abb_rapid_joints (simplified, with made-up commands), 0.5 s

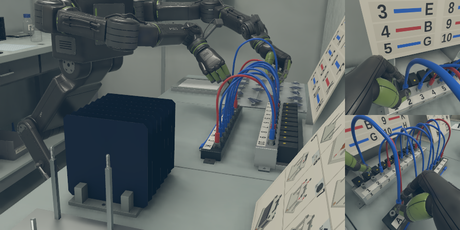R joints 84 4 -93 89 33 -95 148, 572 65 113, 48 36 -80, 63 -78 3, 0, tips 15 36 125, 16 57 126, 7 45 63, -10 43 56, -22 42 51. L joints 94 29 -104 66 81 -30 75, 709 98 131, 15 -61 -78, -97 -25 0, 0, tips 16 -37 124, 17 -57 125, 7 -45 63, -10 -42 56, -22 -41 51. Torso joints 372. Base. Camera 1102 -1060 391, -53 79 -31, 83 56 2
T_ROB_R: MoveAbsJ [84.1,4.2,-92.7,89.3,32.8,-94.8,147.7], v10, fine, tool0;
T_ROB_R: g_MoveTo 0.0;
T_ROB_R: Set_thumb [15.3,36.4,124.7];
T_ROB_R: Set_index [15.9,57.0,126.2];
T_ROB_R: Set_middle [6.7,44.9,62.6];
T_ROB_R: Set_ring [-10.0,42.7,55.6];
T_ROB_R: Set_little [-21.9,41.8,50.8];
T_ROB_L: MoveAbsJ [93.9,28.8,-104.3,66.1,81.1,-30.2,74.8], v10, fine, tool0;
T_ROB_L: g_MoveTo 0.0;
T_ROB_L: Set_thumb [16.3,-36.6,123.6];
T_ROB_L: Set_index [17.1,-57.1,124.9];
T_ROB_L: Set_middle [6.8,-45.4,62.5];
T_ROB_L: Set_ring [-10.1,-42.4,56.0];
T_ROB_L: Set_little [-21.5,-41.5,51.0];
Set_torso [372.4];
Set_base [0.0,0.0,0.0];

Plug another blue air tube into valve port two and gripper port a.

T_ROB_R: MoveAbsJ [79.1,-3.6,-91.7,76.8,28.3,-97.0,149.0], v100, fine, tool0;
T_ROB_R: Set_thumb [16.3,47.4,120.7];
T_ROB_R: Set_index [17.7,43.2,121.3];
T_ROB_R: Set_middle [6.6,44.3,63.2];
T_ROB_R: Set_little [-21.1,40.9,51.4];
T_ROB_L: MoveAbsJ [90.2,24.1,-103.2,57.7,84.2,-28.6,69.1], v80, fine, tool0;
T_ROB_L: g_MoveTo 0.2;
T_ROB_L: Set_thumb [18.5,-51.7,117.9];
T_ROB_L: Set_index [18.8,-42.5,118.8];
T_ROB_L: Set_middle [6.8,-45.5,62.6];
T_ROB_L: Set_ring [-10.6,-42.0,56.3];
T_ROB_L: Set_little [-21.1,-41.4,51.0];
Set_base [0.0,0.1,0.0];
